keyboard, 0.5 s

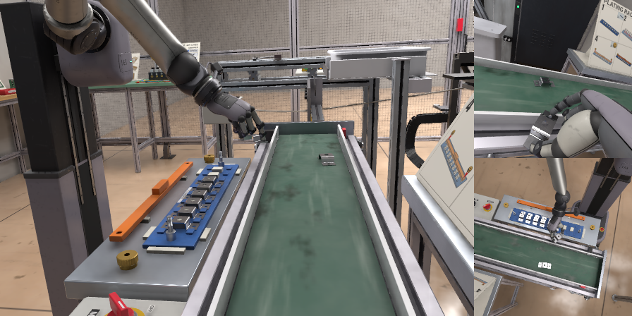R 21 186 862, 33 88 35, 74 0 -68, 31, tips 13 10 105, 12 70 105, 5 38 53, -9 36 47. Base. Camera 1138, -1 26 96, 100 5 0

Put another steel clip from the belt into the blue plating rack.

> a58 f24 w22 q20 x16
